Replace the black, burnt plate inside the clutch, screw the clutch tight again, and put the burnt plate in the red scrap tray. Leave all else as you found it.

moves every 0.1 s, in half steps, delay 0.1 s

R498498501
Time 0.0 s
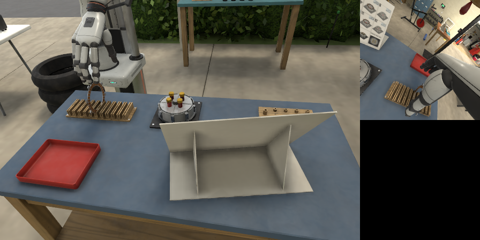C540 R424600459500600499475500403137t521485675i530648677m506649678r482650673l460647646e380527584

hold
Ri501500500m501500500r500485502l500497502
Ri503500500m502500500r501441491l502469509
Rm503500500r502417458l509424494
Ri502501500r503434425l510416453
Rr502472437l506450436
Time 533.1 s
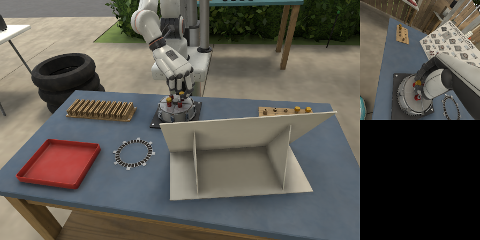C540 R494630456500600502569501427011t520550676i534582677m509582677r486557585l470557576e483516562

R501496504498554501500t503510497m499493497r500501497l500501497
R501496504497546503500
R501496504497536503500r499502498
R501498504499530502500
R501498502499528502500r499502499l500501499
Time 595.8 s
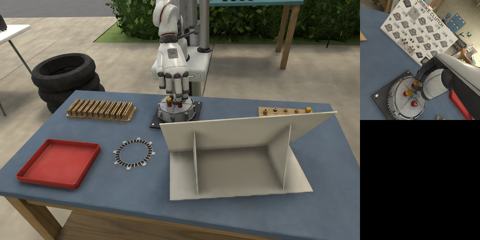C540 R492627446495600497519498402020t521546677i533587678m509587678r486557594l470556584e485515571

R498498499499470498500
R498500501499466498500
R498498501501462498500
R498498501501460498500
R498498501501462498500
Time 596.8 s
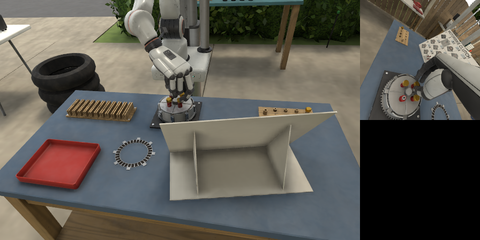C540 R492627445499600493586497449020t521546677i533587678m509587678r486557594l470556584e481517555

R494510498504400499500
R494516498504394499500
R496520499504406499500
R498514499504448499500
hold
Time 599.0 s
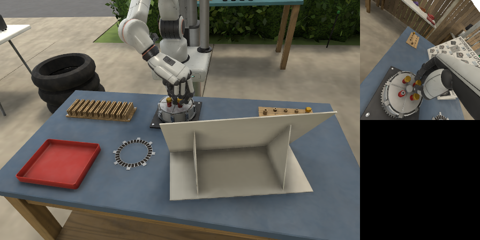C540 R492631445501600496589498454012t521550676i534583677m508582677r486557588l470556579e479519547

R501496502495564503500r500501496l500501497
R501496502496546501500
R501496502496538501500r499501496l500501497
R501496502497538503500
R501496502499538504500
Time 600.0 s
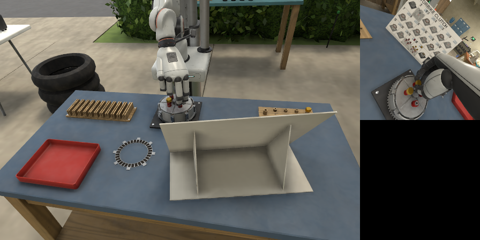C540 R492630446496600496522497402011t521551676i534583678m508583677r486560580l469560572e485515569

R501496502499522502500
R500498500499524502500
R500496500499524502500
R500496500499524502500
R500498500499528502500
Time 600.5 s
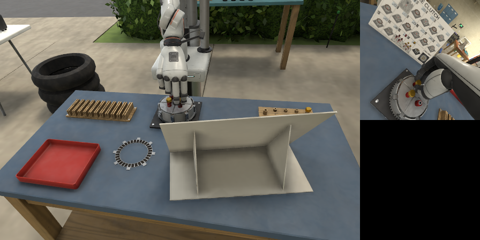C540 R492630446495600497500497400011t521551676i534583678m508583677r486560580l469560572e485515570

R500498500499532502500
R500496500499538502500
R500496500499540502500
R500496500499540502500
R498496499499542502500
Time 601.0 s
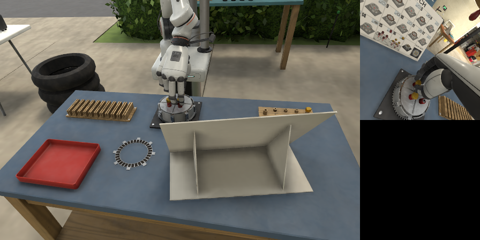C540 R493630446494600499469497405011t521551676i534583678m508583677r486560580l469560572e486515568

R499496498499560502500
R499496498501578504500
R499498498501590504500
R499498498501596502500
R499496498501598502500t502513496m500498499r499501499
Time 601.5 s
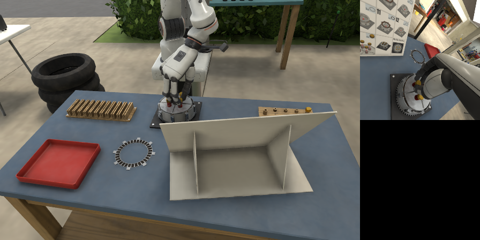C540 R493630445493600502419496441011t521550676i534583678m508582677r486560580l469560572e491518554

R497498497504604501500
R496500499504608501500
R496498499504608501500
R496498501504608499500
R494500500502608499500
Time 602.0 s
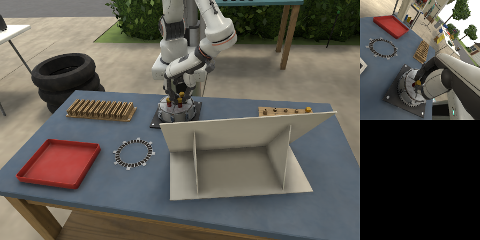C540 R493630445497600507406495533011t521550676i534582677m508582677r485561579l469560572e499530526

R493498502502606499500
R495498503501610496500
R495500503501606496500
R494498505501602496500
R496500505501598496500
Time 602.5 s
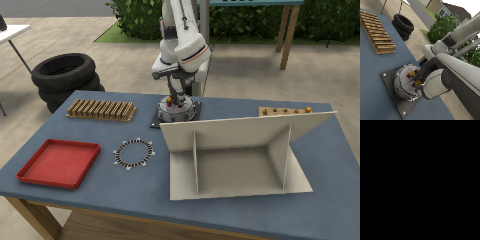C540 R492631444504600506478495598011t520550676i534582677m509583677r485561579l469560572e492542509

R496498505499596496500
R498498506497592495500
R498498506497564495500
R499496504497524495500
hold
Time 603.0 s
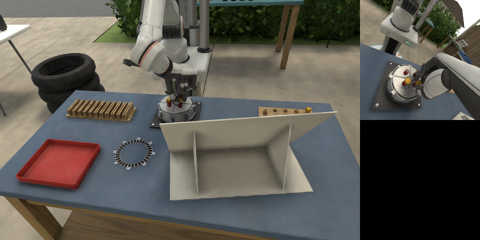C540 R492631445507600501556495583011t520551676i534582677m508583677r485561579l469560572e480539512

R501498502t504512496m500495498r500501500
Rt503508498i499496499m500497499
Rt501503499i500498499m500499499
R499498504t499500500i500501500m500501500r500499500
R497498503t499499500m500502500
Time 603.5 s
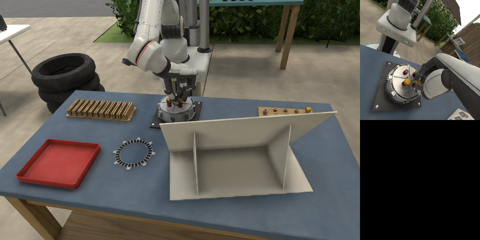C540 R492631444509600500557495582012t521550676i534582678m508583677r486561579l469560572e480538513

Rt500499500i500502500m500502500
Rt500499500i500502500m500502500
R499498502500498500500
R500492500500472500500
R500486500500438500500m500499500
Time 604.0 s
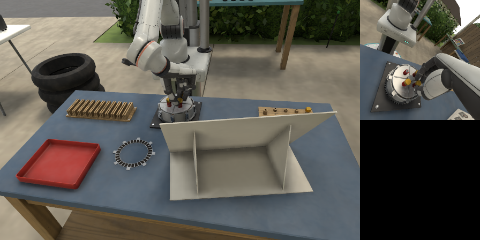C540 R492631445509600500557495582017t520548676i534585678m508586677r486560580l469560572e480538513

R502484499500418500500
R504488499502410501500t500499500m500500501r500499502l501498503
R504492499502406501500t501498500i500501500r500496505l501497504
R504498499501402502500m500501500r500498508l501498508
R504498501501396502500i500501500l501499507
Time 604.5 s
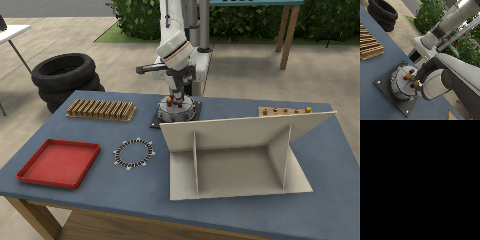C540 R492627444509599505486496599018t520547676i534585678m508586678r486558582l469557575e489541509

R505498504501392502500r500500504l501499505
R505498504501390502500r500500503l501499503
R503498503499390502500r500500503l500500502
R503496505499392502500r500500503l500500502
R502496507498390501500r500500503
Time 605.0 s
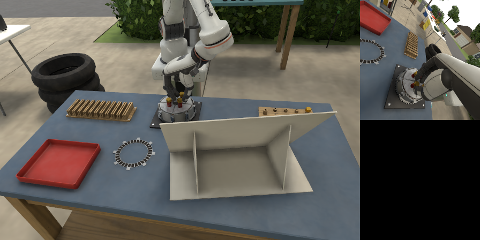C540 R493628444500600510410496543019t521546676i534586678m508587677r486557591l470556583e499532523

R503496505498394499500
R502496507498396499500
R501496509498400499500
R501498509498404499500
R500498508499408498500
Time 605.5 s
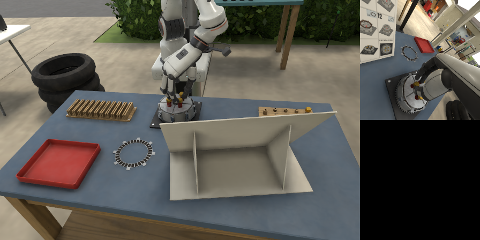C540 R493627445491599506415496447019t521546676i534586678m508587677r486557593l470556584e493518550

R498496508497418497500
R496496505497438497500
R499498504499450498500
R499498504499456498500
R497498503499458496500
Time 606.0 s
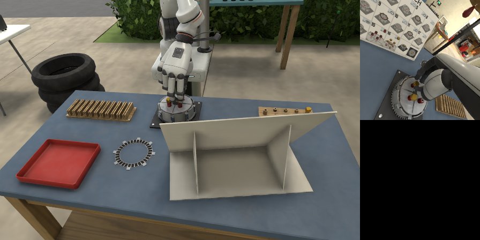C540 R493627446490599499468496405019t521546676i534586678m508587677r486557593l470556584e486515568

R497498503499460496500
R496496501499468498500
R497496503499474498500
R497500503499476498500
R498500501499478498500
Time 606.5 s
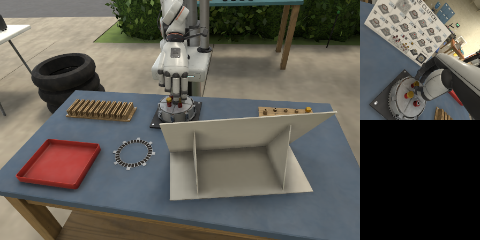C540 R493627446492600496501496400019t521546676i534586678m508587677r486557593l470556584e485515572

R498498501499478498500
R498498501501476498500
R498500501501476498500
R498500501501476498500
R498498501500472500500
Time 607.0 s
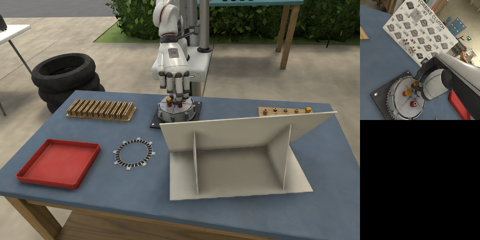C540 R492627446493600494523496403019t521546676i534586678m508587677r486557593l470556584e485515572

R498498501498468499500
R498498501499466498500
R498498501501466498500
R498500501501466498500
R498500501501466498500
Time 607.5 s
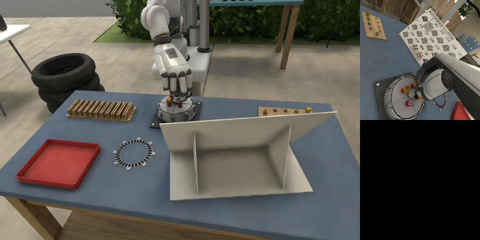C540 R492627446495600492550496413019t521546676i534586678m508587677r486557593l470556584e484515567

R496500501501458498500
R496498501501440498500
R496500501502424499500
R494504500502412499500
R494508498502404499500
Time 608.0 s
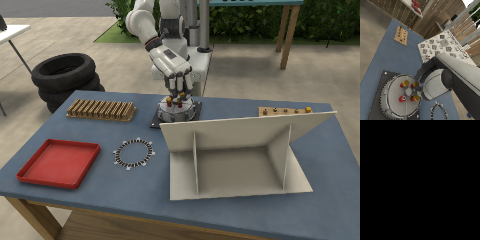C540 R492627445499599490585495448019t521546676i534586678m508587677r486557593l470556584e481517555

R494514498505398497500
R494518498506394500500
R496518499506422500500
R498510499504464499500
hold
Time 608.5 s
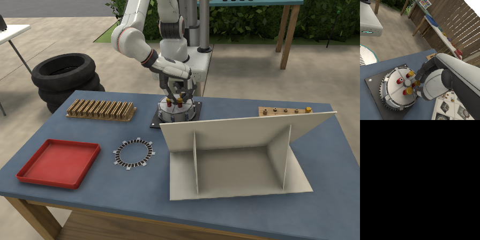C540 R492630445508599493595495532019t521546676i534586678m508587677r486557594l470556584e476528527

hold
hold
hold
Rt500503500i500498500m501498500
R501498502t500502500i499500500m501500500
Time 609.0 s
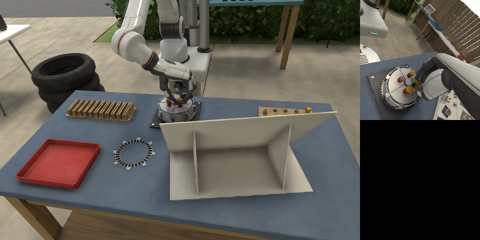C540 R492630445508600495593495535019t521546676i534586678m508587677r486557594l470556584e476529525

Rt501507498i499498499m500498499r500500497l500500498
Rt500503500i500497500m500496500r500500501l501500500
Rt500499501i501498501r500500501
R499498502500506500500i500503501m500500501l500500501
R499498504499544502500t500505498i500501499m500500499r500500499
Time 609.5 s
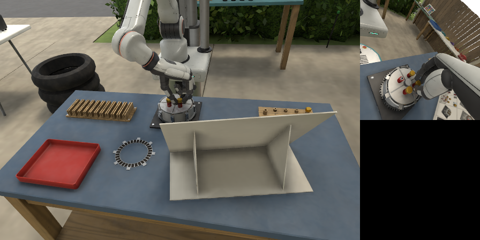C540 R492630445508600495594495535015t521547677i534584678m509583678r486557594l470555584e476529525

R498500506499584502500t501510496i499497498m499498498r500500496l500500497
R500496506498600501500t501514496i499493498m499493498l501501496
R502494507496600501500t502513497i499493499m500493498r500500496
R502494507496594501500r500500496l501501496
R503496505496588501500m500496498r500500496
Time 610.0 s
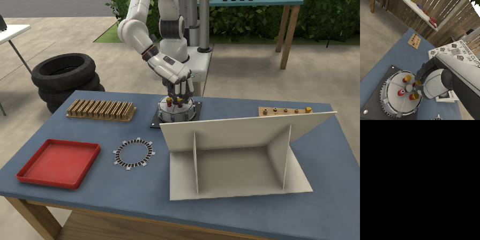C540 R491631445501600493591496459011t520551676i533584678m509581677r486557589l470556580e478520545

R503496505496576501500t503513496r500501496l501501497
R503496505495560503500r500501496l500501497
R503496503495542503500
R503496503497534503500m500495498r499501496l500501497
R501496502498532501500
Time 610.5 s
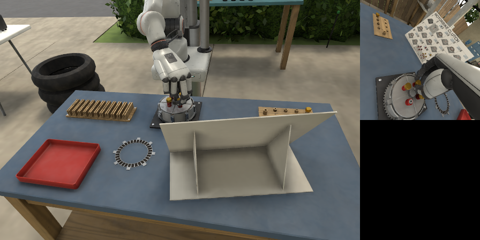C540 R492631445496600492554495416011t520551676i534584678m509582677r486558583l470558575e484516563

R501496502498532501500r499502498l500501498
R501498502499532502500
R501498502499528502500
R502496501499524502500i499493498r500502499l500500499
R502498501499522502500
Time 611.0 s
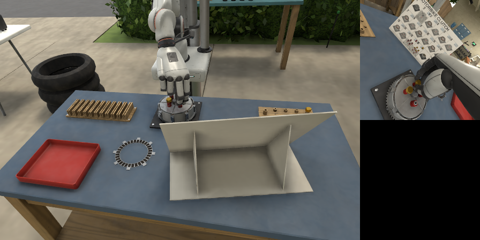C540 R492630446494600493528495404011t521551676i534584678m509582677r486560580l469559573e485515569

R501498502499522502500
R501498502499520502500
R502498501499520502500
R502498501499520502500
R502498501499520502500t504512497
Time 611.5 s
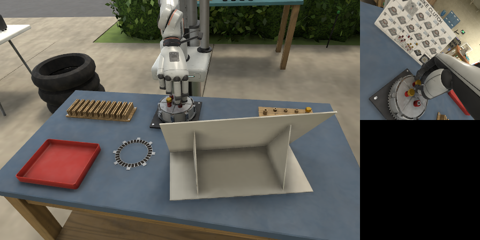C540 R492630446492600495508495400011t520551676i534583678m509582677r486561579l469559572e485515570

R502496501499520502500
R502496501499520502500
R502498501499526502500
R502498501499536502500
R502498499499544502500
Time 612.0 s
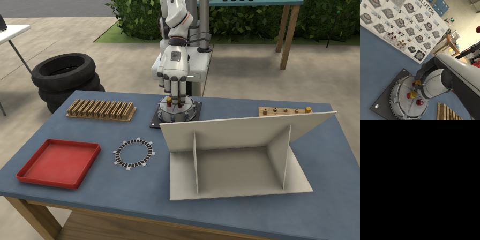C540 R492630446491600497482495402011t521551676i534584678m509582677r486561579l469559572e485515569

R501496498499546504500
R501496498499548504500
R501498496499562504500
R501498496499580502500
R501498496501588502500
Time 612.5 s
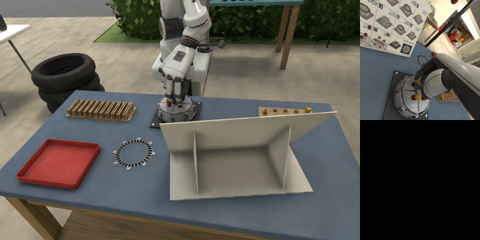C540 R493631446490599501439494421011t522551677i534584678m509581677r486561579l469559572e488516562

R500498494501594504500
R498498493501598504500i498493497m500497498
R497498495501604502500
R495498494504606501500
R493498496502608501500
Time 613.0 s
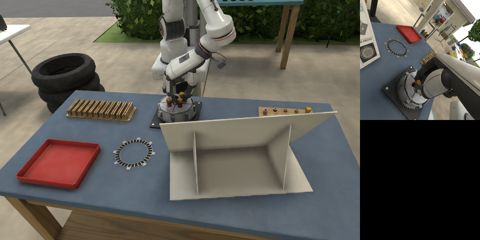C540 R493631445494599509400494501011t521550677i534583678m509581677r486561579l469559572e498524536

R492498498501608502500
R492498498502610501500
R492498500502610501500
R491498501502608499500
R491498501501604498500
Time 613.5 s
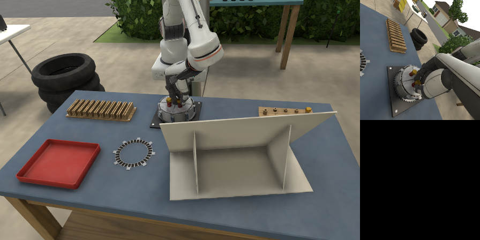C540 R493631445505599510457493590011t521550677i534583677m509581677r486561579l469559572e494542509

R491498503501602498500
R493498504501596498500
R492498506501592498500
R494496506499590498500
R494496506499572498500
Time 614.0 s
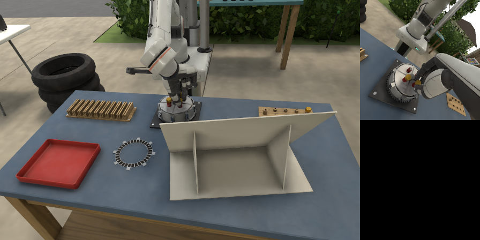C540 R492631444511599503536493593011t521551677i534583677m509581677r486561579l469559572e484542508

R496496505499536498500
R496496505499508498500
hold
hold
Rt502506498i499496499m500498500
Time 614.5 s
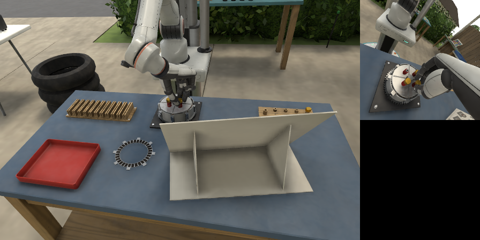C540 R492631444512599500557493582011t521551677i534583677m509581677r486561579l469559572e479539513

R494496505t499500500i500499500m500499500
Rt500499500i500501500m500501500
Rt500499500i500502500m500502500
Rt501498500i500503500m500503500
hold
Ri500501500m500501499
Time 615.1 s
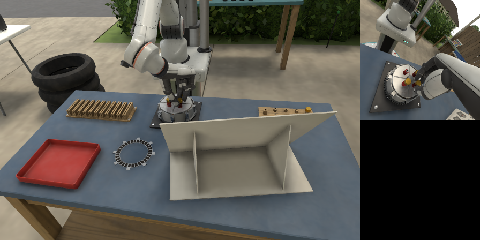C540 R492631445512599500557493582017t520547677i534586677m509585678r486561579l469559572e479538513

R499498502500494500500i500501500
R500492500500466500500m500500499
R501486498500434500500
R502486499500420500500i500499500
R504488499502414501500t500499500r500499502l500499502
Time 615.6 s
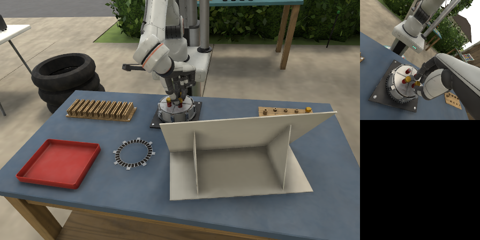C540 R492629444513599503527494596018t521547677i534587677m509586677r486561579l469559572e482541510

R504492499502414501500m500501501r500500505
R505496497501406502500i500501500r500498505l501497507
R504500499501396502500m500501501r500497509l501499504
R506498502501392502500r500498507l501498507
R505498504501390502500t501500500r500501505l501499506
